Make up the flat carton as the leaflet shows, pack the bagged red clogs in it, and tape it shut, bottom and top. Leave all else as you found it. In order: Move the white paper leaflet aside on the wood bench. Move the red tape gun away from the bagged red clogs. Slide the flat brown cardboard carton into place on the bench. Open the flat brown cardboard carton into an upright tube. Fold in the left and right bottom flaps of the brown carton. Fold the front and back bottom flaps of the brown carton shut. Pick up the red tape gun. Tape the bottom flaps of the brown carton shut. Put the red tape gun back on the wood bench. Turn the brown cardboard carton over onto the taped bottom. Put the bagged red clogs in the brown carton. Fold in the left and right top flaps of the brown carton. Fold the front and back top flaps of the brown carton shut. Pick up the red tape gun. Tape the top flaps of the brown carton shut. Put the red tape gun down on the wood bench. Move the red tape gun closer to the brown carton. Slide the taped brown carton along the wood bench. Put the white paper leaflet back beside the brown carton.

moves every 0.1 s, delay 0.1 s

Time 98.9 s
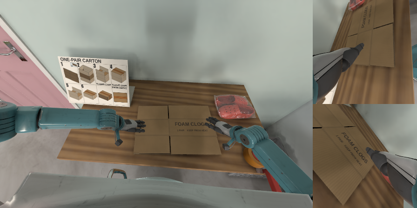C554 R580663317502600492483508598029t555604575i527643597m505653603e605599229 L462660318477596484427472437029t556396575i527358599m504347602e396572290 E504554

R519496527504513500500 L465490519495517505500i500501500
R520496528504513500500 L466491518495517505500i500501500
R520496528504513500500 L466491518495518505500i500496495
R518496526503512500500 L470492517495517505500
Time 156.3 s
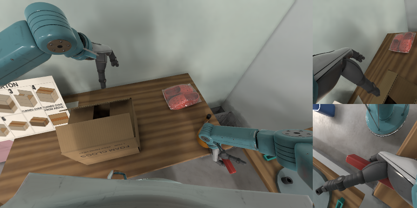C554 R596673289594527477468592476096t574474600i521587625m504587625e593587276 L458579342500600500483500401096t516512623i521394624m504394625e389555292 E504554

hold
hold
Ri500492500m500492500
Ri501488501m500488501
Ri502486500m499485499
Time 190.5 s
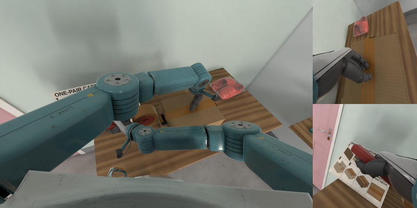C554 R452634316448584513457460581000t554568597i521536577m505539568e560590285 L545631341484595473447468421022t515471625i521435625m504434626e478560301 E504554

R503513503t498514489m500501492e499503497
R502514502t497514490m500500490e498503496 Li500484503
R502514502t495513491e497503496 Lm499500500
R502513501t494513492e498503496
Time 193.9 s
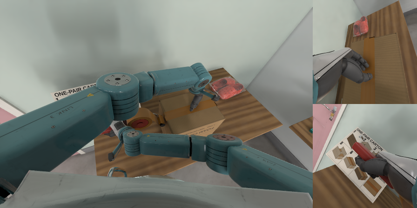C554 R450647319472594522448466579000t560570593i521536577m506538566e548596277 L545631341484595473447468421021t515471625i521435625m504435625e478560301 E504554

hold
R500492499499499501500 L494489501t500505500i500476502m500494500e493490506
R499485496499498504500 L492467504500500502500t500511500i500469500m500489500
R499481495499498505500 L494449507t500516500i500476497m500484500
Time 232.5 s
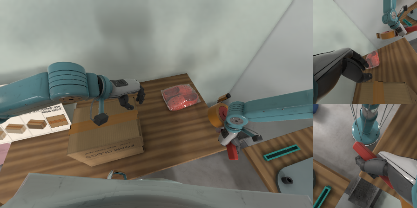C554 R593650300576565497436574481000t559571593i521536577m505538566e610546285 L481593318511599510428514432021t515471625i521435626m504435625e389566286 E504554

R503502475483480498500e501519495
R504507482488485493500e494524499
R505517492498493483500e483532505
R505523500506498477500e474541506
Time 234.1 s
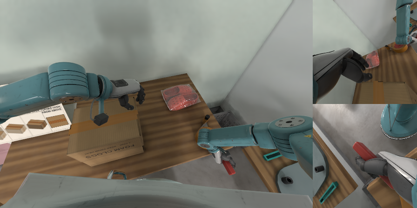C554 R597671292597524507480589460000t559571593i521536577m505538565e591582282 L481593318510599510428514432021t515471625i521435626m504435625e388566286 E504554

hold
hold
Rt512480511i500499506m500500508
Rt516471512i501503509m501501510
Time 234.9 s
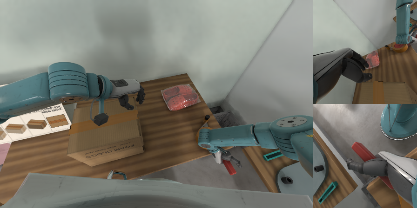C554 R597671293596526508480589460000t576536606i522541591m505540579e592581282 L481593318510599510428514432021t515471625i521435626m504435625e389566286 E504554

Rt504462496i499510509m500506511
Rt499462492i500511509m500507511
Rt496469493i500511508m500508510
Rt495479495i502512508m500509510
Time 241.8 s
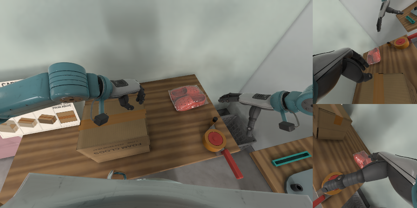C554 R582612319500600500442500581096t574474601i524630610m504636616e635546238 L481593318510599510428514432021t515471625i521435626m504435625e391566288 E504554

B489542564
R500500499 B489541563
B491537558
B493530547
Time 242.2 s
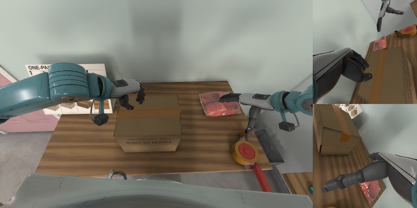C554 R582612319500600500442500581096t574474601i524630610m504636616e637546238 L482593318511599510428514432021t515471625i521435626m504435625e393566289 E504554

L502500500 B495521532
B498509515
hold
hold
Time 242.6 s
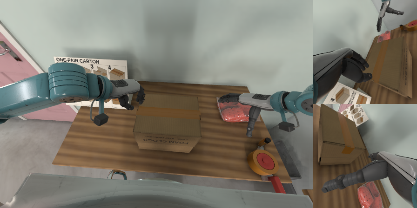C554 R582612319501600500442501581096t574474601i524630610m504636616e635546241 L482593318511599510428515432021t515471625i521435626m504435625e389566286 E504554

hold
hold
hold
hold
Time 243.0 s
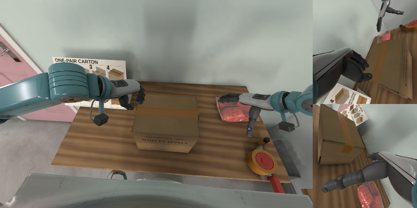C554 R582612319500600500442500581096t574474601i524630610m504636616e635546241 L482593318511599510428514432021t515471625i521435626m504435625e389566286 E504554

hold
R500498500 L500498500
R499492500e500497498 L499493500e502500498
R500484500e499492497 L500484500e504497496
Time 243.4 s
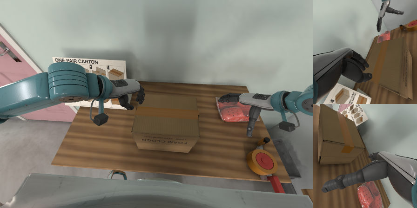C554 R582612319500600500442500581096t574474601i524630610m504636616e634546241 L481593318510599510428514432021t515471625i521435626m504435625e389566286 E504554

R500478499e499487497 L501477499e505491496
R500475500e499485497 L500475499e505487497
R500477500e499485498 L499478500e504486497
R500480500e499486498 L500480501e504487497
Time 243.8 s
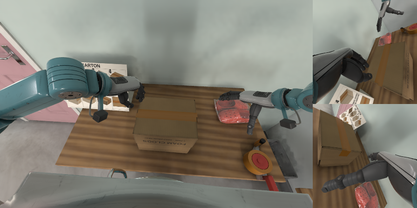C554 R582610320500600500442500581096t574474601i524630610m504636616e634549241 L481591320511599510428514432021t515471625i521435626m504435625e390571286 E504554

R500481500e499487498 L500481501e504487496
R501485500e498488499 L500485500e503489494
Re498494499 Le503494494
hold
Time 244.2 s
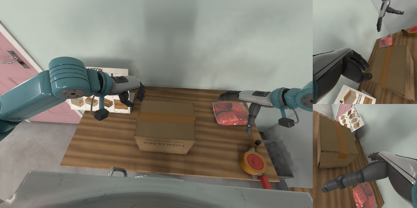C554 R582612321500600500442500581096t574474601i524630610m504636616e633552241 L482593321510599510428514432021t515471625i521435626m504435625e392574285 E504554

hold
hold
hold
hold
Lt512495500i500491501m500496501
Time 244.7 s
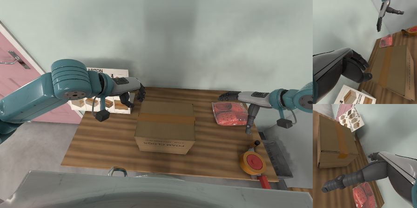C554 R582612321500600500442500581096t574474601i524630610m504636616e633552241 L482594321510599510428514432021t515471625i521435626m504435625e392575284 E504554

Lt537479492i502466499m500477505
Lt550460478i504442488m500444499
Lt540446462i505435473m500429486
Lt507442455i503457477m500439476
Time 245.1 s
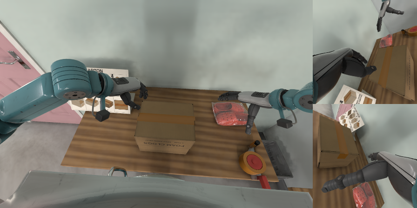C554 R582612321500600500442500581096t574474601i524630610m504636616e633552241 L482594321510599510428514432031t549454619i523405625m504412630e392575285 E504554

Lt491460468
Lt492481483i501491491
Lt494493494i501494494m500492492
Lt496497498
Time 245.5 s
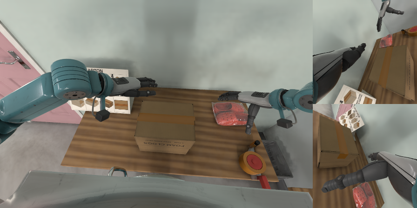C554 R582612321500600500442500581096t574474601i524630610m504636616e633552241 L482594321510599510428514432028t560399576i526361602m504352607e392575285 E504554

Rt508512501i500502498m500501499 Lt495498500
Rt520547498i501504497m500506497 Lt497500502
Rt517588486i501507493m500509494 Lt499500500
Rt487609475i502510490m500512491 Li500500499
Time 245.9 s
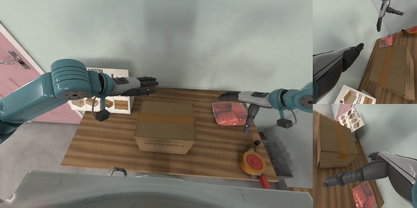C554 R582612321500600500442500581096t582486601i525632609m504638615e633552241 L482594321510599510428514432030t555396575i527356597m504347602e392575285 E504554

Rt466588476m500512489
Ri501506493m500508492 Li500500499
Rt478520492m500504495
Rt490507497
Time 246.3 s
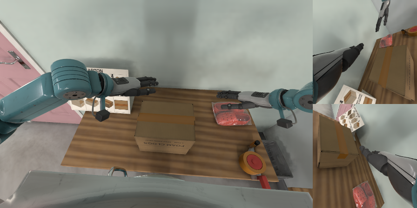C554 R582612321500600500442500581036t568596577i526642599m504652604e633552241 L482594321510599510428514432030t555396574i527357596m504347602e392575285 E504554

R499500500t494504499
R497500499498504505500t495502500i500501499 L498502499496496496500i500500501
R494501498495509510500t497501501 L495506499492492491500
R493501497493511512500 L494507499491490489500
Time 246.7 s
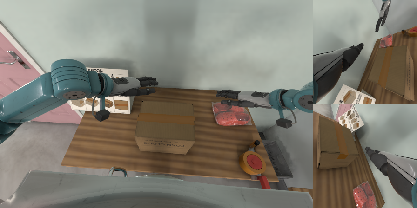C554 R582612321498600499443500582030t557603574i526643597m504653602e633552241 L481594321512599508430514430030t555396574i527356596m504347602e392575284 E504554

R491501495493511513500 L493507499491490489500
R492501495493511513500 L493507499490490488500
R493502496493511513500t500500499 L493508499490489488500
R493502496494511513500 L494508499490489489500
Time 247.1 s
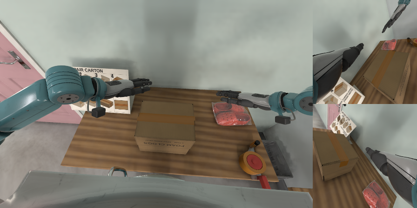C554 R577613319478597491458499591030t556604575i527644596m504653602e633552240 L479597320528596497443514419030t555396574i527357597m504347602e387576276 E504554

R493502496494511513500 L494508499490490489500
R493502496493511513500 L494508499490490489500
R492503496493511513500 L494508499490490489500
R492503495493511513500 L494509498490490489500
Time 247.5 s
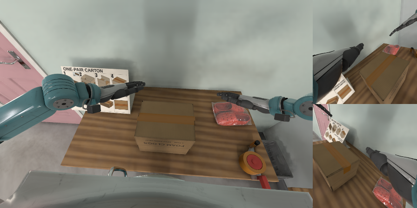C554 R574613317458590487473502596030t556604574i527644596m504653602e634552238 L477600319545589489459509409030t555396574i527357597m504347602e383577269 E504554

R492502495494511513500 L495509498491490488500
R492502495494512512500 L494508498491490488500
R492503495493511512500 L493508498490490489500
R492503495493511513500 L493509498490489489500
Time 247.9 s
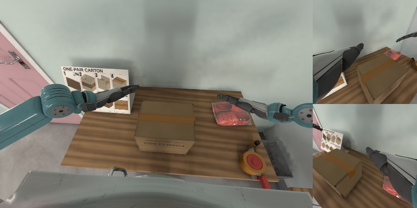C554 R570614315440579488489507599030t556604574i527644596m504653602e634552236 L475603318561577485474502404030t555396574i527357597m504347602e379577261 E504554

R493503495494511513500 L494509499490489489500
R493503495494511513500 L494509498490490489500
R492503495493511513500 L494509497490490489500
R492503495493511513500 L494509497490490489500
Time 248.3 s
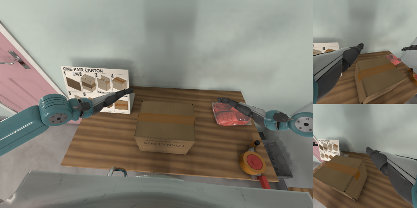C554 R566615313424565492503516599030t556604574i527644596m504653602e634552235 L473606317575564485488490401030t555396574i527357597m504347602e377577254 E504554

R492503495493511513500 L494509497491490488500
R492503495494511513500 L495510497491490488500
R491504494494511513500 L495511497490490489500
R490504494494511513500 L496511497490489489500
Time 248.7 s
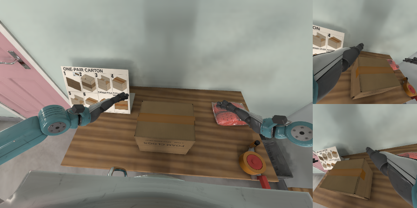C554 R562615311413549500515528595030t556604574i527644596m504653602e634553233 L471609316587548489500477403030t555396574i527357597m504347602e376578247 E504554

R490505494494511513500 L496512497491489488500
R489507494494511513500 L496513496491490488500
R488508493495511513500 L496514495492490488500
R487511493496511514500 L497518495492489488500
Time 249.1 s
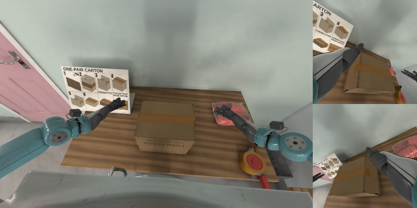C554 R557617309406531511524540589030t556604574i527644596m504653602e633558231 L470614315595531497509463408030t555396574i527357597m504347602e378581240 E504554

R486516493497511514500 L499523494494490487500
R486527494503509510500 L503531493500492489500
R488537495508506506500e445569452 L506539493506495493500
R490544494511503502500e429567455 L508544494510497496500
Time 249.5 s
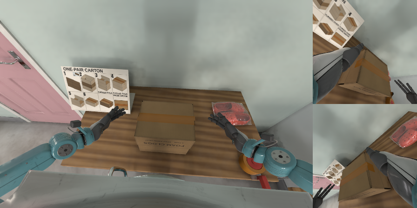C554 R551623307404514525528546584030t556603574i527644596m504653602e624576219 L470623313599513509515454412030t555396574i527357597m504347602e381585235 E504554

R489546495514501500500e420558468 L508547495513498498500
R490539496512501499500 L508539495512500499500
R493520498507501500500 L505520496
hold
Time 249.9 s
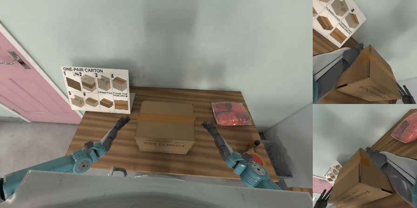C554 R548641305405507529530532590030t556603574i526644596m504653602e594600205 L473641311599507514515469406030t555396574i527357597m504347602e386590244 E504554

L501500500500500500500
hold
hold
hold
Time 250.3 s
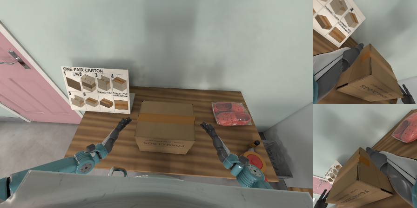C554 R547643305405507530530530590030t556603574i526644596m504653602e591602205 L474642311599507513515470406030t555396574i527357597m504347602e386591245 E504554

hold
hold
R500499500
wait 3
R493513500503500499500 L507512498503500500500
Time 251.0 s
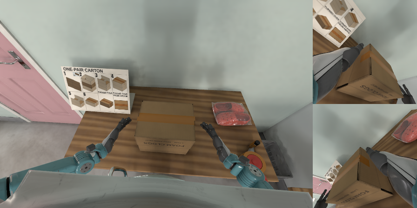C554 R547642305405507530530530590030t556603574i526644596m504653602e591601205 L474642311599507513515470406030t555396574i527357597m504347602e386591245 E504554

R485523500505499499500 L514522497505499500500
R479517501504500500500 L519516497504500500500
R478506502 L521504498502500500500
R478501501 L522500498
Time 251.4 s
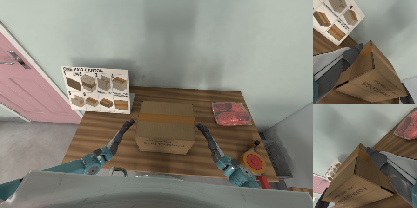C554 R541648305405506530530525592030t556603574i526644596m504653602e582606206 L479648310599506514515475404030t555396574i527357597m504347602e392596245 E504554

R481500501 L520501498
R488499501 L512500499
R495498500500499500500m500499502 L505499499m500502502
R496490499m500499502 L503490499i499501501
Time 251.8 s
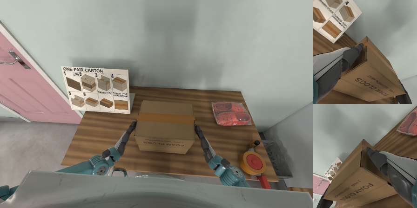C554 R534649306405506531532525592032t556603574i526645595m504656598e578607206 L486648309599506515516476404032t555396574i527355596m504344599e397600243 E504554

R497481500499498500500i501498503 L503481500498501499500m500504504
R497476504493498501500m501496505 L502476504492501500500
R496474507487498502500i501497504m501495506e569477526 L503476507487502501500
R495476508485498502500i501498502m501495507 L503477508485502500500m501503504
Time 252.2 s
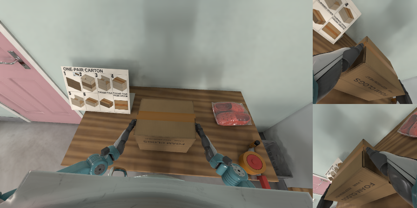C554 R534642307405508531531529590033t556603574i526646594m504657597e586604206 L486642310599507516517471406032t555396574i526355595m504344599e396599239 E504554

R494478507486497503500i501498502m501494507 L503478507486502500500i501502502
R496481507487498503500m500493508 L502480507487502500500i501503503
R498483509486498502500i501496504m500493508 L501481509486502500500i501504504m501505507
R498484511484498502500i501495505m500492510 L501481510485502500500i501504505m501506508
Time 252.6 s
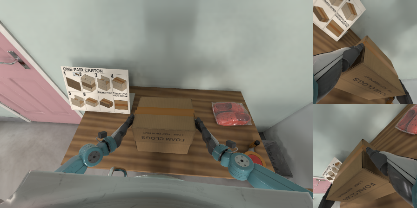C554 R533634310405511529531547583033t556603574i527645595m505657598e616588229 L485634314598512514518452414033t555396574i527354594m504343597e403603226 E504554

R498485511485498502500m500492509 L502483511486502500500i501503504m501508509
R496486510486497502500i500496504m500491510e510468541 L502485511486502500500i501504504m500509510
R494487509487497503500i500498503m500493508e506466543 L502487510487502500500i500504504
R495489510488497503500i500498503m500492509e501463545 L503489509488502499500i500504504
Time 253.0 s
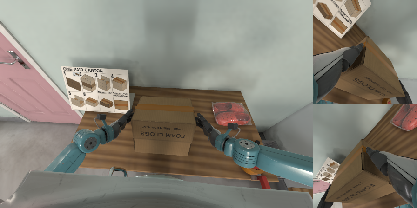C554 R533628315405516527530565570030t556603574i527642597m505655600e624574248 L484628318598517511519435426031t555396574i527356596m505345600e407605230 E504554

R495491510488497502500e497463543 L504491509489502499500m500508509
R496492510488498502500m499493508e493460542 L504492509489502499500
R495493512486498503500m499493508e487457544 L504493512486502498500m500508509
R495494515484497503500e481457543 L503495515483502498500i500503504
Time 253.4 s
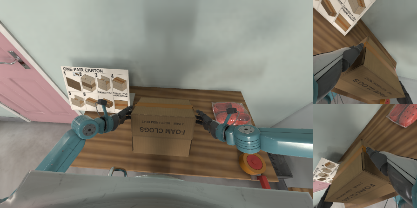C554 R533625319405519524530576558030t556603574i527643598m505655601e623558266 L484625323598520508521424438030t555396574i527357597m505345601e408606238 E504554

R495497518482497503500i501498502m500493508e478462538 L503497517482502499500
R496499518482498503500 L504499517482502499500m499507508
R496502518482498503500 L505502517482502499500
R496505518482499504500m500492508 L504505517483502499500m499507507
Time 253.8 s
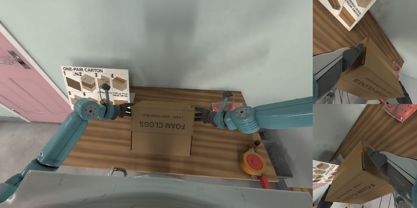C554 R533624325404522518528589537031t556603574i527643597m504655600e615541282 L483624329597523503522411459030t555396574i527357598m505346601e410605253 E504554

R495508519482499504500i500498502 L504509518483502499500i500502502
R495511520482499503500m499492507 L504511518482501499500
R495514520482499503500m499490509 L503513518482501499500m500508508
R495516520482499504500i500499501 L503516518482501499500
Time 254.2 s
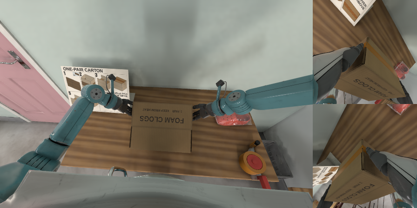C554 R533628333404524512526596513030t556603574i527643598m504654601e606538290 L483628337597525496524404483030t555396574i526357598m504346602e414603267 E504554

R495518520483500504500m500490509 L503519519482500499500i501501502m500508508
R495520519483500504500m500490509 L504520520482500498500
R494521518483500504500 L504522520483500499500i500501501
R494520517484501504500m500490510e470545504 L504522518484500499500i500501501
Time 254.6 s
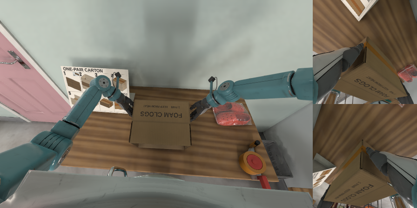C554 R533636341403525505524596488029t556603574i527642598m504653601e597548295 L483636345596524490525404509030t555396574i527357598m504347602e422597282 E504554

R494516510490501504500e478537499 L504517510490500499500i500502502
R496512503e488524497 L504510502i500501500
R502505499i500500501m501491509e501514495 L497505499
R510501498i500501500m501491510e509510493 L489502500i500500499m500507507
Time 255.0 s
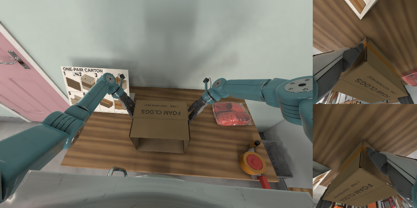C554 R532644346403524501523594474029t556603574i527642598m504653602e587561296 L482644349596524485527406523029t555396574i527358599m504348603e430590292 E504554

R517500499i500501499m501491509e512508491 L483501502
R520501499i500501498e512507492 L480500502i500497496m501503502
R514501498i500502497m500505496e508505494 L485499501500499499500m500495496
R506500499i500502497m500510491 Lm500493494
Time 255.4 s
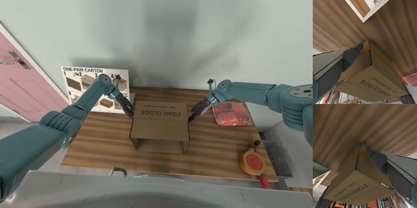C554 R538644345402522502521594474024t556603574i527642599m505643612e591565293 L476644350596523486525406523024t555396574i527360602m504354609e427590292 E504554

Lm500494494
hold
Rm500502498 Lm500499498
hold
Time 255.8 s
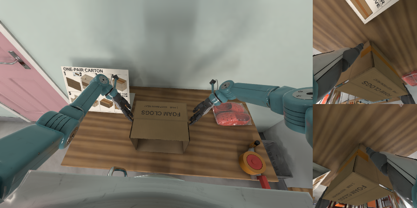C554 R540644345402522502520594474028t556604574i527641600m505653603e592565293 L475644350597522486525406523028t555396574i527360601m504347603e426590292 E504554

hold
hold
hold
R502500493507500499500m500500499e520496491 L498500494508500499500i500497496
R503500486515500499500e537495480 L496500488516500499500
